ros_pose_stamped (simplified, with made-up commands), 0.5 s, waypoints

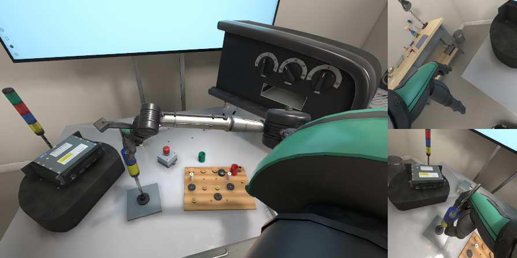R 514 -162 1064, 7 30 -95, 97 -24 -1, 19, tips 17 24 106, 17 71 107, 6 45 65, -10 42 58, -22 41 53. L 449 280 1018, -1 0 -100, -82 -57 1, 96, tips 15 12 123, 21 -106 124, 4 -106 125, -13 -107 122, -28 -104 102. Base. Head -42 38. Camera 67 -58 1488, 58 -53 -62, -67 -74 0
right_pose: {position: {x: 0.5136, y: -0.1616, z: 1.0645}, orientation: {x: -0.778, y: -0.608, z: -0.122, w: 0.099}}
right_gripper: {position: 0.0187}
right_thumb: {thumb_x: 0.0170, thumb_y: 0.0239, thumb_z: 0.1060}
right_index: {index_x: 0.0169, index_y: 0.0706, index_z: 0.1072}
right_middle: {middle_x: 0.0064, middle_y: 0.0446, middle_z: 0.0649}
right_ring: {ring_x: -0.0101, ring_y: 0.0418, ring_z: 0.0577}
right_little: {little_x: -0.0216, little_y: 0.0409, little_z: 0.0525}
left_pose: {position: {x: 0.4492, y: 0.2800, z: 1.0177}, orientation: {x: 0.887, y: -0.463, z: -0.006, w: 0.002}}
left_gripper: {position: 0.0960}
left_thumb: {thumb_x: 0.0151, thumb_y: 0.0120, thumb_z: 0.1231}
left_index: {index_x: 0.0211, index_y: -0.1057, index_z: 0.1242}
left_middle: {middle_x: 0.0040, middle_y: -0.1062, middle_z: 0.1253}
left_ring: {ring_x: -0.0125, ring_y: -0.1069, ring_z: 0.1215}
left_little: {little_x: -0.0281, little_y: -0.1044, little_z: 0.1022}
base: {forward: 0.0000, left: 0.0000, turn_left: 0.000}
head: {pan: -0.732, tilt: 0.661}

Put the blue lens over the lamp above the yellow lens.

right_pose: {position: {x: 0.5141, y: -0.1630, z: 1.0575}, orientation: {x: -0.777, y: -0.609, z: -0.130, w: 0.096}}
right_gripper: {position: 0.0035}
right_thumb: {thumb_x: 0.0171, thumb_y: 0.0276, thumb_z: 0.1050}
right_index: {index_x: 0.0178, index_y: 0.0674, index_z: 0.1061}
right_ring: {ring_x: -0.0105, ring_y: 0.0411, ring_z: 0.0582}
right_little: {little_x: -0.0213, little_y: 0.0409, little_z: 0.0525}
base: {forward: 0.0000, left: -0.0002, turn_left: 0.000}
